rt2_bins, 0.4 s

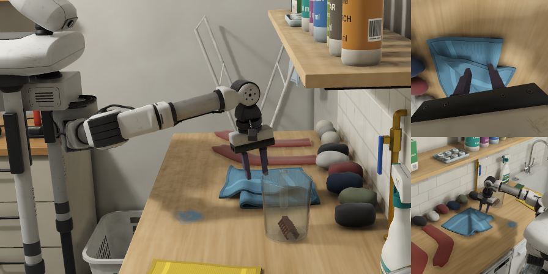R 776 -197 81, 12 3 -99, -95 -30 -13, 38. Camera 747 -1779 628, -6 96 -27, 100 6 -4

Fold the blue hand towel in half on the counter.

0 73 141 116 128 130 185 168
